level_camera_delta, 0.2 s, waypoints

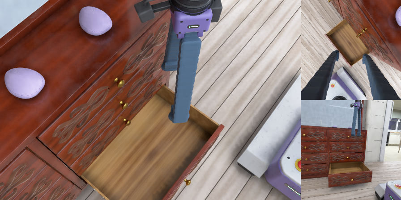R 60 670 345, -1 100 0, -11 0 99, 114. Camera 1276, 0 91 42, 100 0 0

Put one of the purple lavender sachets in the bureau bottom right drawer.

R492461504500518499500
